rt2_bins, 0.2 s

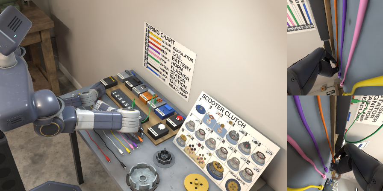R 486 -214 28, -1 -84 -54, 100 -4 5, 1, tips 14 36 123, 16 61 125, 6 44 68, -9 40 60, -21 40 54. L 482 243 10, 4 84 -54, -100 1 -6, 0, tips 14 -37 124, 16 -58 126, 6 -44 67, -10 -40 59, -21 -41 53. Base. Camera -101 -1022 1114, 46 62 -63, 82 -57 4

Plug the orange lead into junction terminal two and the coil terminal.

0 128 128 128 128 128 128 255 128 128 128 128 128 128 128 128 128 128 128 128 128 128 128 128 128 128 128 128 128 255 128 128 128 128 128 128 128 128 127 128 127 126 128 128 127 128 128 128
